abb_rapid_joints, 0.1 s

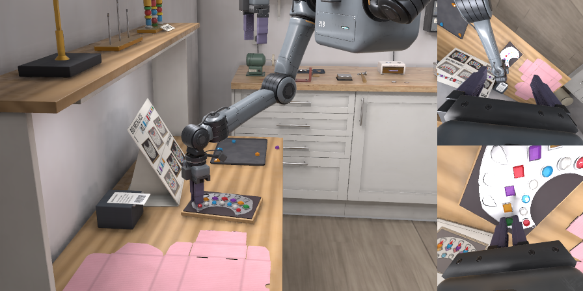R joints 18 -6 -19 60 0 -78 7, 497 -82 36, 0 0 -100, -22 97 0, 14. L joints 135 3 -100 113 -63 37 -155, 315 -56 539, 0 0 -100, 0 100 0, 94. Torso joints 616. Base. Camera 856 1317 709, -28 -90 -32, -95 30 -1
T_ROB_R: MoveAbsJ [17.7,-6.3,-18.6,59.7,0.1,-78.4,6.6], vmax, fine, tool0;
T_ROB_R: g_MoveTo 14.0;
T_ROB_L: MoveAbsJ [134.5,3.4,-100.4,113.4,-63.2,37.4,-155.0], vmax, fine, tool0;
T_ROB_L: g_MoveTo 94.0;
Set_torso [616.0];
Set_base [0.0,0.0,0.0];

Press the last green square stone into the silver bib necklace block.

T_ROB_R: MoveAbsJ [17.7,-6.2,-18.7,59.5,0.2,-78.1,6.7], vmax, fine, tool0;
T_ROB_R: g_MoveTo 29.0;
